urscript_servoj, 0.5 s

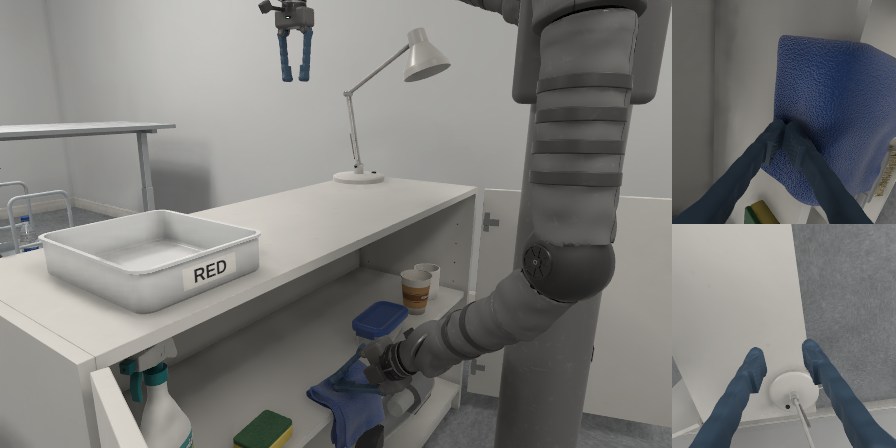R joints 117 29 -122 63 -94 104 -82, 654 -269 1097, 0 0 -100, 97 -24 0, 40. L joints -7 12 -45 63 -80 -27 27, 388 92 467, 79 -20 -59, -57 14 -81, 0. Camera 84 878 1035, 36 -90 -26, -93 -37 0
servoj([2.0441, 0.5011, -2.1229, 1.0993, -1.6320, 1.8160, -1.4333]) # right
rq_move(172) # right
servoj([-0.1155, 0.2160, -0.7887, 1.0966, -1.4021, -0.4656, 0.4720]) # left
rq_move(255) # left

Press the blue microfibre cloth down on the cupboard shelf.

servoj([-0.1160, 0.2160, -0.7890, 1.0944, -1.4013, -0.4647, 0.4713]) # left
